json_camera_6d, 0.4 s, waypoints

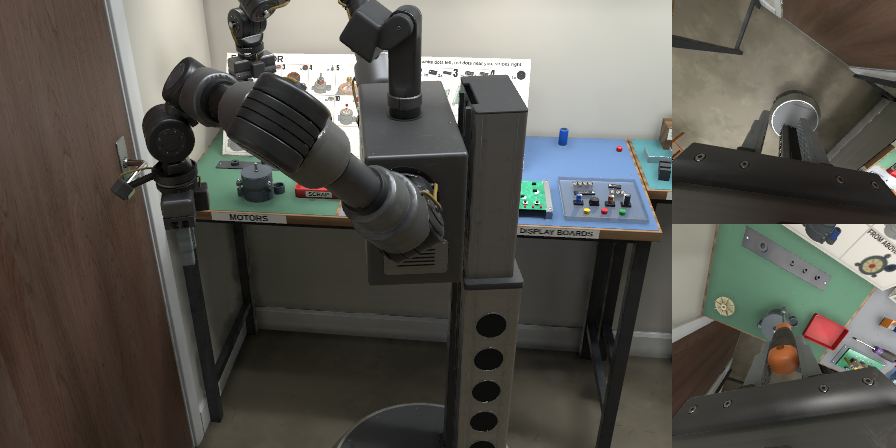R -206 -313 1932, 5 86 51, 87 -29 40, 31. L -242 42 1236, 5 86 52, -13 -51 85, 39. Base. Camera 962, -4 -86 -51
{"right": {"position": [-0.206, -0.313, 1.932], "rotation": [-0.492, -0.423, 0.761, 0.869, -0.286, 0.403], "gripper": 0.031}, "left": {"position": [-0.242, 0.042, 1.236], "rotation": [-0.990, 0.109, -0.090, -0.133, -0.506, 0.852], "gripper": 0.039}, "base": [0.000, 0.000, 0.000]}

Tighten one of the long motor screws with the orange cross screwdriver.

{"right": {"position": [-0.204, -0.304, 1.936], "rotation": [-0.493, -0.424, 0.760, 0.869, -0.286, 0.405], "gripper": 0.022}, "left": {"position": [-0.241, 0.042, 1.236], "rotation": [-0.990, 0.108, -0.091, -0.133, -0.506, 0.852], "gripper": 0.039}, "base": [0.000, 0.000, 0.000]}
